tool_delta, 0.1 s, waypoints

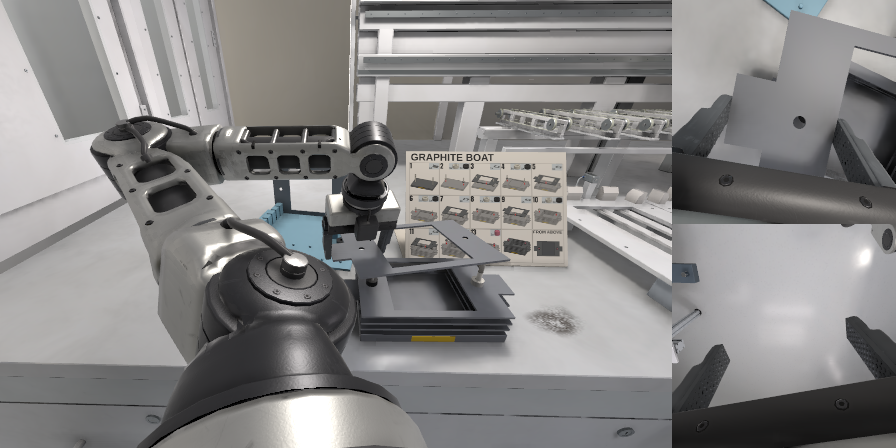R 244 236 -603, 0 100 0, -23 0 97, 110. L 36 279 428, -5 94 33, 98 -1 17, 92. Base. Head 77 28. Camera 1259, 0 47 88, 100 0 0

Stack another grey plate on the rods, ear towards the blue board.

R501500500 L500519509493506516490 B500500500 E499500
